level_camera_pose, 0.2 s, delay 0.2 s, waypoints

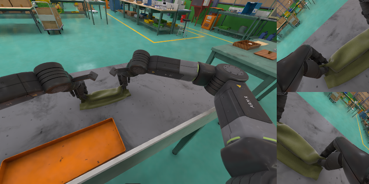R -65 382 449, -6 100 2, -57 -5 82, 1, tips 14 35 125, 17 52 126, 4 52 126, -13 47 122, -27 49 109. L -242 384 364, 3 100 6, 29 5 -96, 1, tips 17 -36 125, 24 -53 126, 3 -52 125, -13 -47 122, -28 -49 110. Base. Camera 427, 4 69 73, 100 -6 0
R484596362494600502443495582001t500500500i500500500m500500500r500500500l500500500 L439596341503600506529505404001t500500500i500500500m500500500r500500500l500500500 B500500500

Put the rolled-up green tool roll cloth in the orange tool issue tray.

R484595362494600501443496582000t503527489i503486494m501493497l499501500 L439596341503600506529505404000t501476490i496515494m501507497l500499500
